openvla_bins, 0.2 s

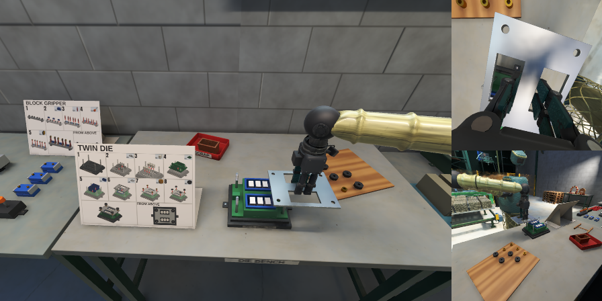R 249 112 641, 1 79 61, -5 61 -79, 33. Base. Camera 659, 0 -79 -62

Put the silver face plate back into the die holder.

94 121 137 128 128 128 34 128 128 128
